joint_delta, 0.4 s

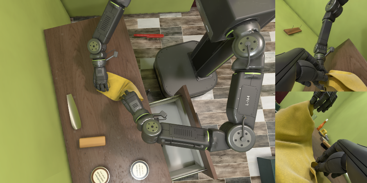R joints 84 -2 -126 43 -158 -35 -105, 607 148 815, 8 48 -87, 15 86 48, 0, tips 12 37 105, 19 43 106, 3 41 106, -11 39 102, -24 39 92. L joints 56 68 -61 95 140 -53 -74, 506 227 913, 13 -48 -87, -23 84 -50, 0, tips 12 -35 106, 17 -44 106, 3 -43 107, -11 -38 103, -24 -39 92. Torso joints 638. Camera 528 391 1719, -7 -21 -98, -96 27 1

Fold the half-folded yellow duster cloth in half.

R496497499493499497500500t503519493i497489495m501493497r500500500l500500500 L499518507514507495504501t502483494i500510496m500507497r500500500l500500500
